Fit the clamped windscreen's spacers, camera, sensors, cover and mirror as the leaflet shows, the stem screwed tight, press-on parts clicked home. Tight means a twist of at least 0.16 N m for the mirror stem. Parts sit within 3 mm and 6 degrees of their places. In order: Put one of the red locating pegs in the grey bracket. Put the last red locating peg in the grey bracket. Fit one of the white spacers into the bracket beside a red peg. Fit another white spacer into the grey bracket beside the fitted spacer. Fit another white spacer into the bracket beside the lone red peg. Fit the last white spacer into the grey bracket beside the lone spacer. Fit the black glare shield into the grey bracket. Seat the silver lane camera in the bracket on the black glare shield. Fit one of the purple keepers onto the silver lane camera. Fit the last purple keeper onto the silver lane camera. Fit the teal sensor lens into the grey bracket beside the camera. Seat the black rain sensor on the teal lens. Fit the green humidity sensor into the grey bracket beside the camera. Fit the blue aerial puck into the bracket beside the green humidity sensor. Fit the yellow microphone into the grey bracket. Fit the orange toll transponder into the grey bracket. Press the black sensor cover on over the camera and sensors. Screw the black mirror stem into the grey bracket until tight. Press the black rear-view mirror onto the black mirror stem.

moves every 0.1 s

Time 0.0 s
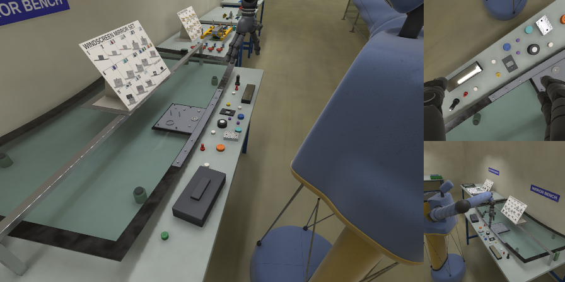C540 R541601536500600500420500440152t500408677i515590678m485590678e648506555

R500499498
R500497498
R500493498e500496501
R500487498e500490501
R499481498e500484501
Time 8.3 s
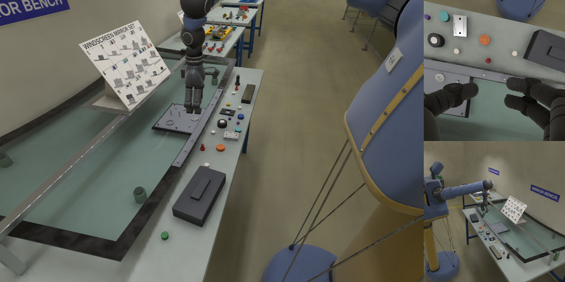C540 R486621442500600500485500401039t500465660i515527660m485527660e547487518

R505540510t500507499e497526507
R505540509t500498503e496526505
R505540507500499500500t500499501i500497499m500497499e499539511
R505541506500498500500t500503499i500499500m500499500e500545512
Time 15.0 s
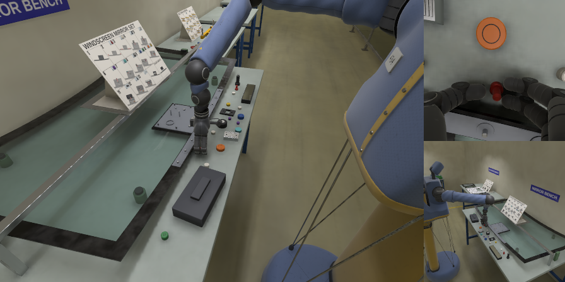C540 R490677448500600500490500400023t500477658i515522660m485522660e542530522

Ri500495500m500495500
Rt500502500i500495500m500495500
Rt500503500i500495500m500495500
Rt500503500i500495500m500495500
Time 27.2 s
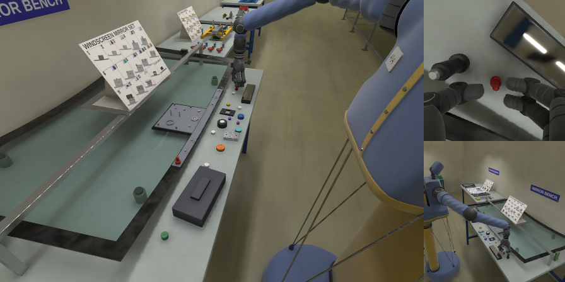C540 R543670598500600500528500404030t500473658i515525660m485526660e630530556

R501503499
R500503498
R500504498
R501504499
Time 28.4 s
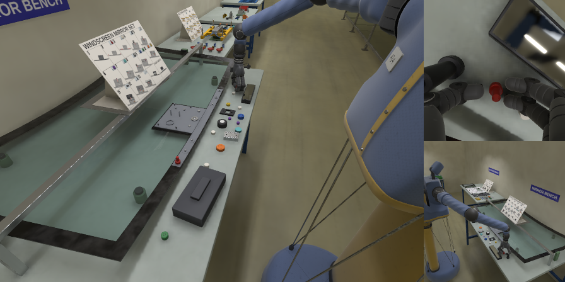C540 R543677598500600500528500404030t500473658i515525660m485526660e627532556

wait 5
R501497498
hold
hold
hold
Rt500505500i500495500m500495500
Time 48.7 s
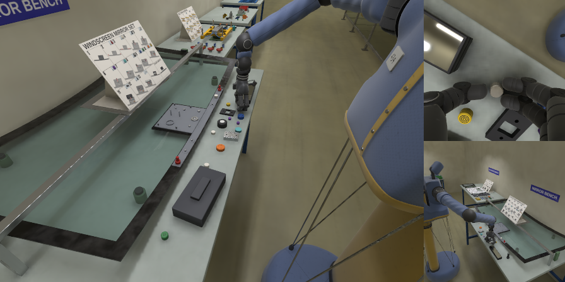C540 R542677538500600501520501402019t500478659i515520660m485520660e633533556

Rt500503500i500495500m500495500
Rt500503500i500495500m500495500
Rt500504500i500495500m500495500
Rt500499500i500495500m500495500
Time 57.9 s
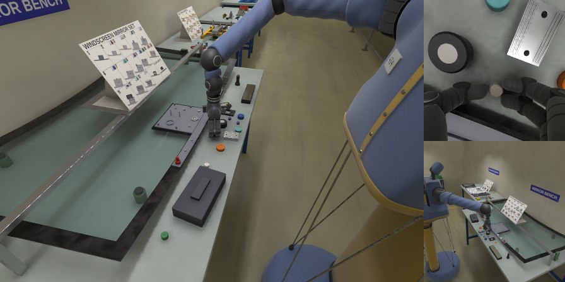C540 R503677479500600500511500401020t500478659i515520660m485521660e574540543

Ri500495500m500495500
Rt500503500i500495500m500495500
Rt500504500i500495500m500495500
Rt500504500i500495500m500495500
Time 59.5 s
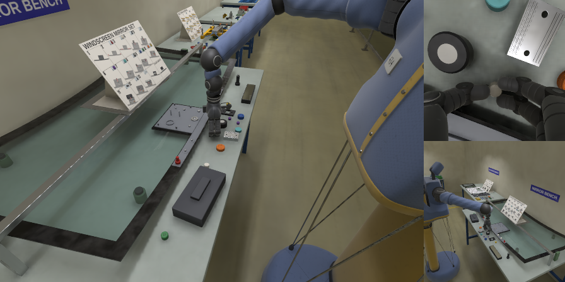C540 R503677479500600500511500401009t500482658i515514660m485514660e574540543

R499490496e498495499
R496482491e495491498
R488477480500499500500e483490492
R481479469500498499500
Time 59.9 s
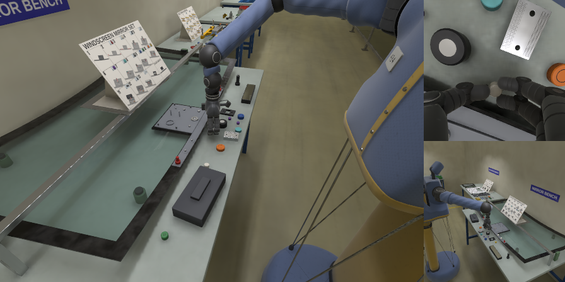C540 R500671475499600500511500401009t500482658i515514660m485514660e571537541

R475480462500498499500
R473484460501498500500
R473486459501498500500e461497476
R473488458500498500500e461496474
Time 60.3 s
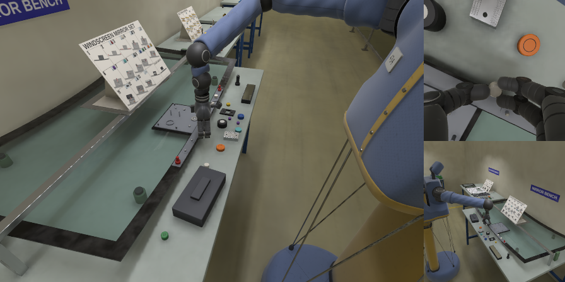C540 R489665459500600500514500401009t500482658i515514660m485514660e555535532

R473488457500497500500
R474490458500497500500
R474492459
R477496463500498500500
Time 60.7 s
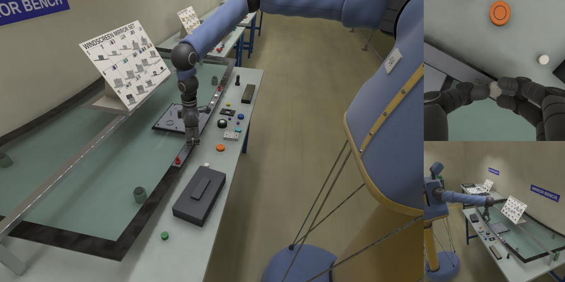C540 R477661442500600500518500402009t500482658i515514660m485514660e540535520

R483500472e478502479
R490504483500499501500
R496503492
hold
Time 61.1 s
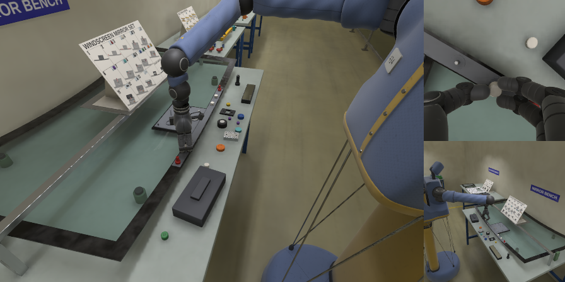C540 R472662434500600500519500402009t500482658i515514660m485514660e533535513

hold
hold
Rt500504499m500495498
hold
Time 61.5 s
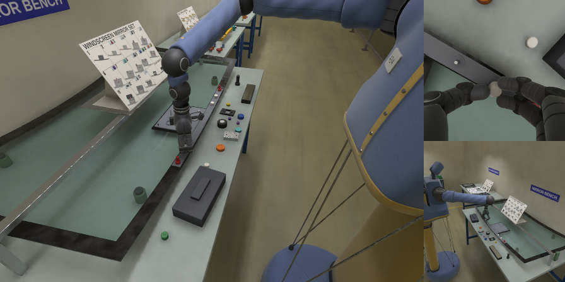C540 R472662434500600500519500402009t500482658i515514660m485514660e533535513

hold
R500499499
hold
hold
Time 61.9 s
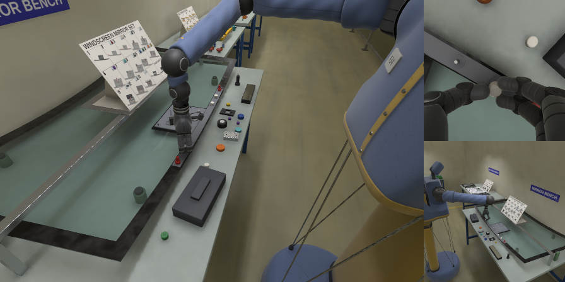C540 R472663434500600500519500402009t500482659i515514660m485514660e533535513

R501499499
hold
R501499498
R502500497
R502502497
R501503498
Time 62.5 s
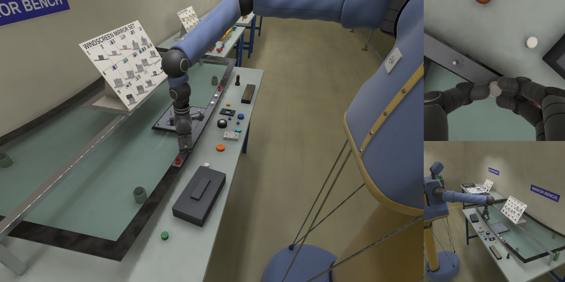C540 R472663433500600500519500402009t500482659i515514660m485514660e532536513

R500504499
R500504499
R501505499
R501504499
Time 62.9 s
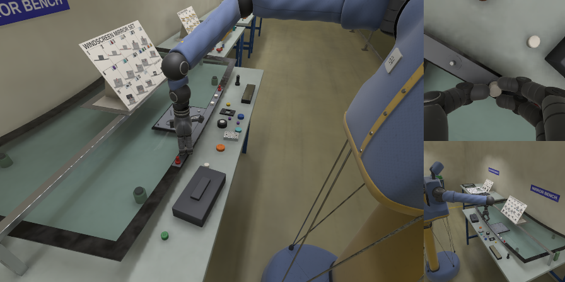C540 R472666433500600500519500402009t500482659i515514660m485514660e532538513

R501504499
R501505499
hold
R501498499
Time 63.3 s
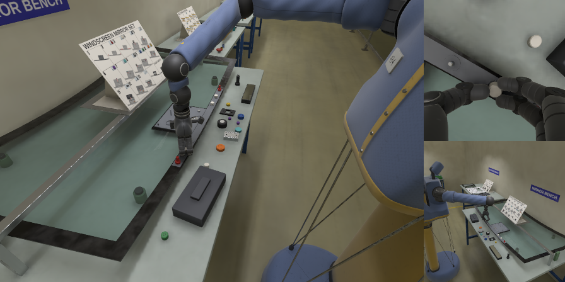C540 R472667433499600500519500402009t500482658i515514659m485513659e532538513

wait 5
Rt500502499i500498499m500498499
Rt500500499i500499500m500499500
Rt500498500i500502500m500502500
Rt500497500i500503500m500503500
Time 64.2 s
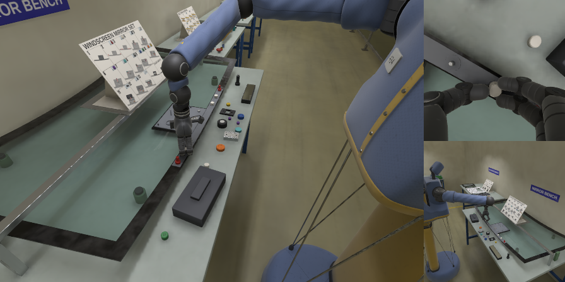C540 R472666433500600500519500402011t500480658i515514660m485514660e532538513

Rt500496500i500505500m500504500
Rt500492501i500509500m500510500
Rt500494500i500509500m500510500
Rm500507500
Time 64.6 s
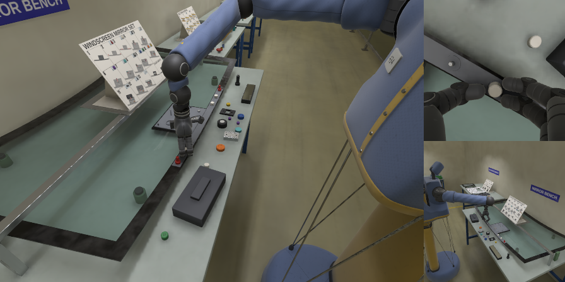C540 R472666433500600500519500402026t500474659i515522660m485523660e532538513

hold
hold
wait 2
R501495498500498500500
R502489498501496499500
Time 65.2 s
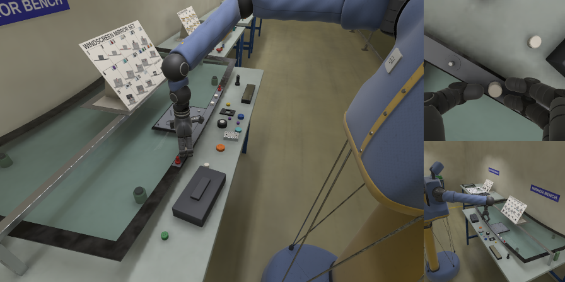C540 R472666433500600500520500402031t500472658i515526660m485525660e532538513

R507485495501492499500
R514486491500487500500
R520490488500483500500
R523496487500482500500
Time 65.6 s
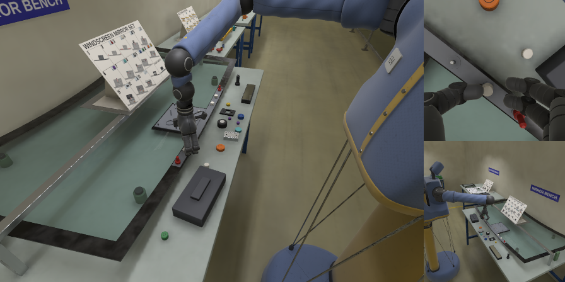C540 R477661430500600500537500407031t500472658i515526660m485526660e532535513

R524501485500481500500
R525504485500481500500e499500499
R524506485500482500500
R523508486500482499500
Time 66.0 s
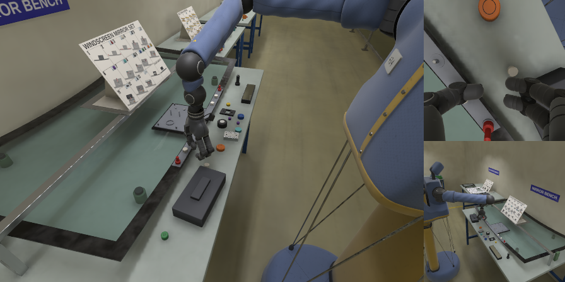C540 R487663425500600500561500420031t500472658i515526660m485526660e532534513

R521510487500482499500
R518514489500483500500
R513516492500486500500
R507515496500491500500
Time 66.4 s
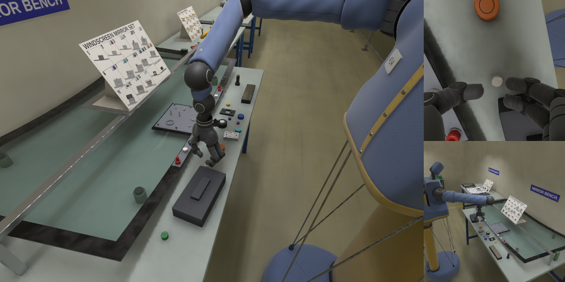C540 R494669420500600500578500438031t500472658i515526660m485526660e530538511

R502509498500495500500
R501503499
R501500499
hold
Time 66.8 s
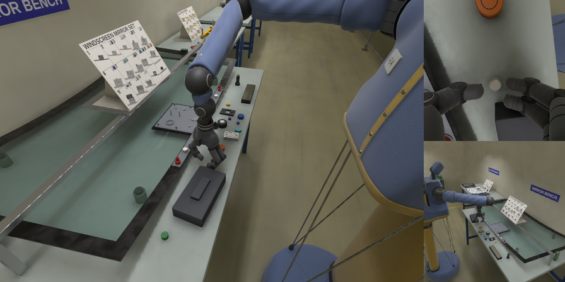C540 R495672420500600500581500441031t500472658i515526660m485526660e530540511

hold
hold
R500501500
R500503500
R501505500
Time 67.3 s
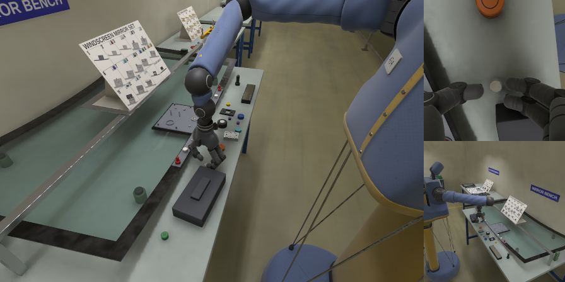C540 R494673421500600500581500441031t500472658i515526660m485526660e530540511

R501505499499500501500e503503502
R501505499
R501504499
R501505498
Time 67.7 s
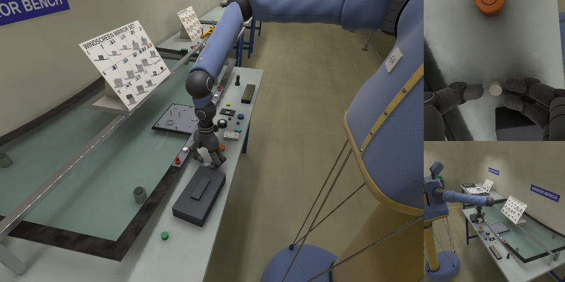C540 R495675421500600499581500441031t500472658i515526660m485526660e531541511

R500504498
hold
R501500499
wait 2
Rt500503500i500499500m500498500
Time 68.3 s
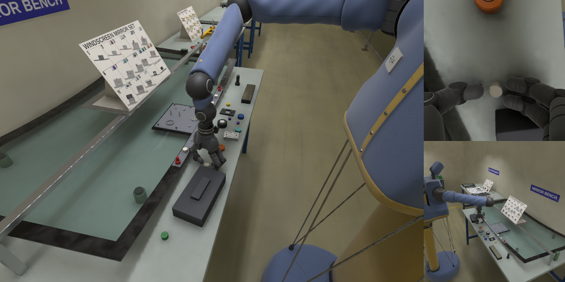C540 R495677420500600499581500441030t500472658i515526660m485526660e531543511

Rt500507500i500495500m500495500
Rt500506500m500495500
Ri500495500m500495500
Rt500502500i500495500m500495500
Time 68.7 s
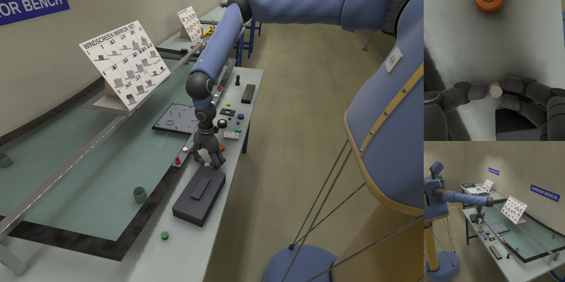C540 R495677420500600499581500441019t500479658i515520660m485520660e531543511

Rt500502500i500495500m500495500
Rt500503500i500495500m500495500
Rt500503500i500495500m500495500
Rt500499500i500495500m500498500
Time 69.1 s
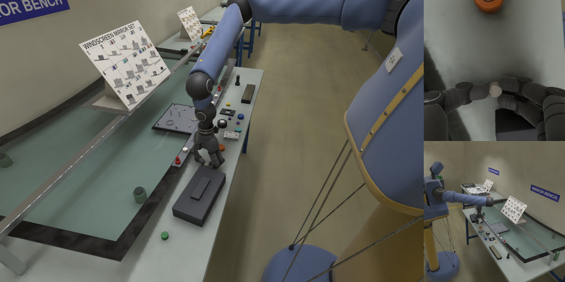C540 R495677420500600499581500441011t500481659i515515660m485515661e531543511

Rt500499500i500501500
Rt500502498i500500499m500498498
Rt500504498i500499499
hold
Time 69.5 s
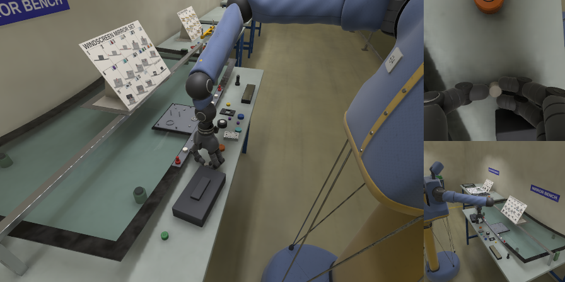C540 R495677420500600499581500441011t500481658i515515660m485514660e531543511

Rt500503499i500497499m500498499
Rt500503499
hold
Rm500497499
hold
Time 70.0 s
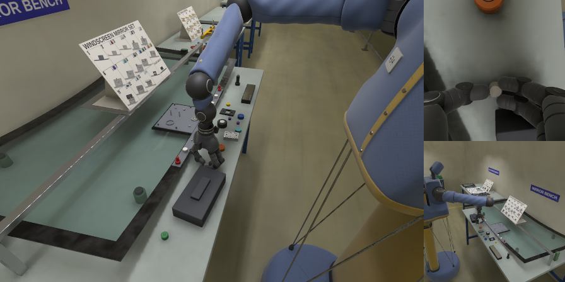C540 R495677420500600499581500441010t500482658i515514660m485514660e531543511

R499492502t500503499
R497482505501500499500
R491475516
R484474528
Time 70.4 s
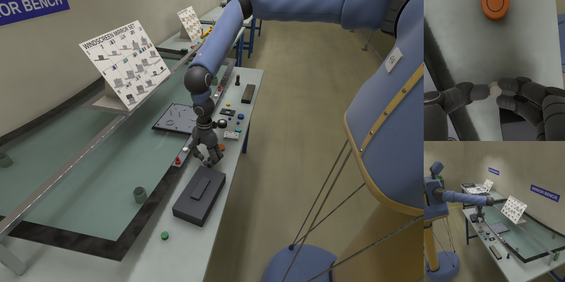C540 R493671424500600500581500441010t500482658i515514660m485514660e532538513

R480478539i500497499e520480522
R476481545e519482519
R476485544e518487517
R477488542e516491514
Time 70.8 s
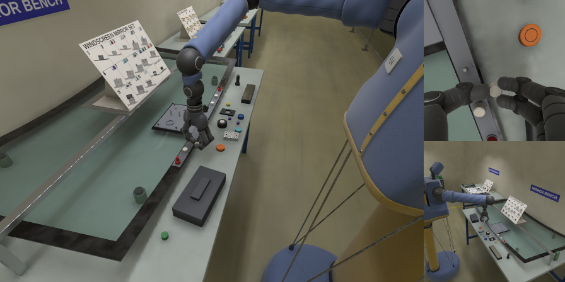C540 R483663442501600500581499441010t500482658i515514660m485514660e540531521

R483496533
R487500522
R495505510
R499502503
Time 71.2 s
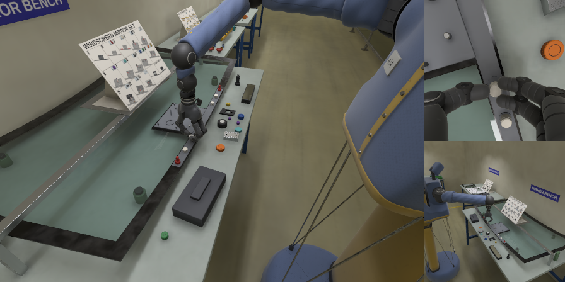C540 R477664452501600500581499441010t500482658i515514660m485514660e543530524

hold
hold
R501499499500501501500
R501500499
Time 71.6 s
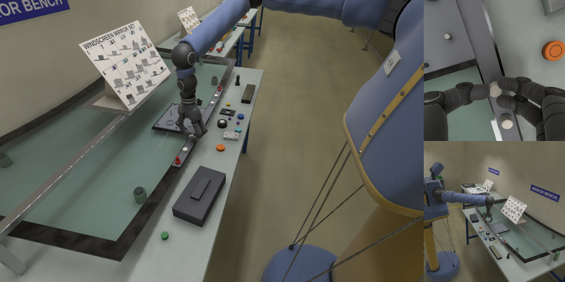C540 R477664453500600500580500441010t500482658i515514660m485514660e544531524

R501501499500500501500
R501502498
R501504498
R501504498
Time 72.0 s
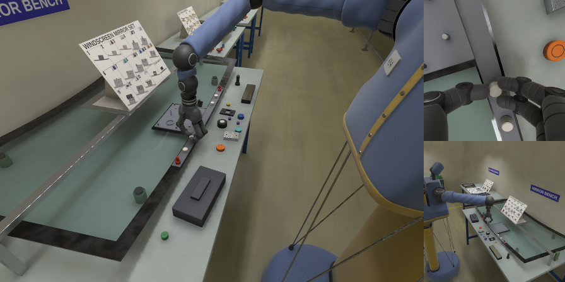C540 R478665453500600500580500441010t500482658i515514660m485514660e544532524

R500504499
R500504499
R501505499
R501504499
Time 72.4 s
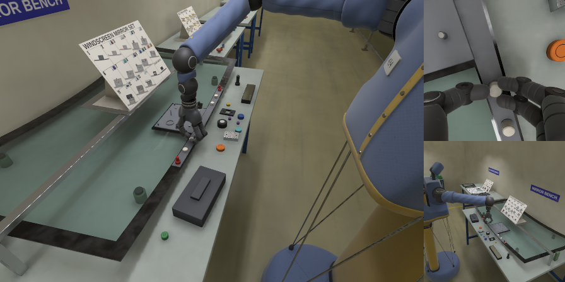C540 R477667453500600500580500441010t500482658i515514660m485514660e544533524

R501504499t500504499i500497498m500497500
R500499499i500496498
R501498499t500505498
R501499499m500496499
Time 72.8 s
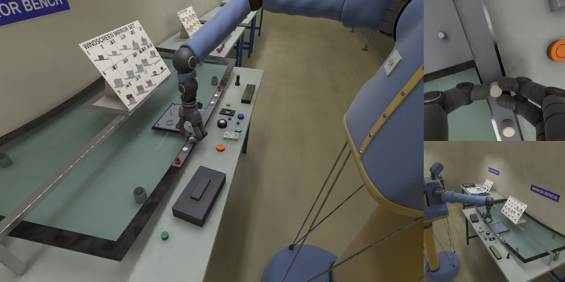C540 R477667453499600500581500441009t500482658i515514660m485514660e544533524

Rt500504498
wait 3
Rt500502499i500498499m500498499
Rt500499500i500501500m500501500
Rt500498500i500502500m500502500
Rt500497500i500503500m500503500
Rt500496500i500504500m500504500
Rt500493500i500508500m500509500
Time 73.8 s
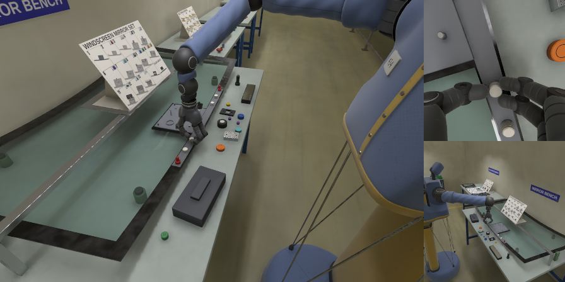C540 R477668453500600500580500441016t500479658i515517660m485517660e544533524

Rt500496500
Rm500505500
Rm500501500
hold
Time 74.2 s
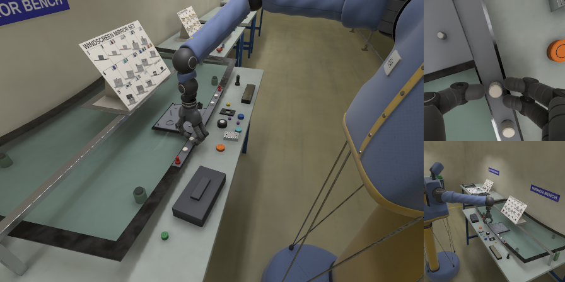C540 R477668453500600500580500441026t500475658i515524660m485524660e544533524

R501494498
R501487498
R501486499501500499500
hold
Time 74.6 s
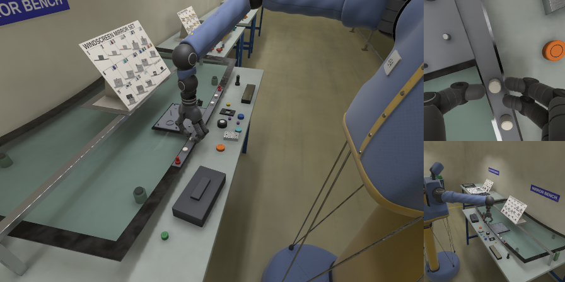C540 R478664453500600500581500441026t500475658i515524660m485524660e544531524

hold
R500499499
Rt500499500i500501500m500501500
R503495502500502501500t500491501i500509501m500509500
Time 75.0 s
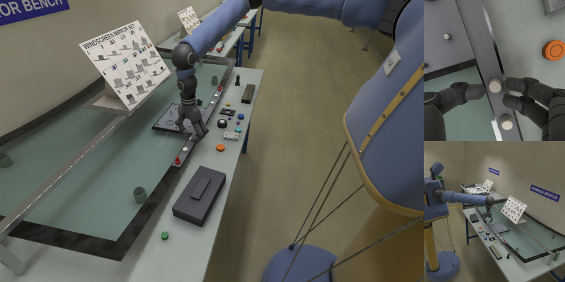C540 R477664453500600501580500441028t500474658i515524660m485524660e543531524

R506490507500505501500t500487505i500514506m500514505
R511489517500509500500t500489504
R517493526500513500500
R521497533500517500500e532501523
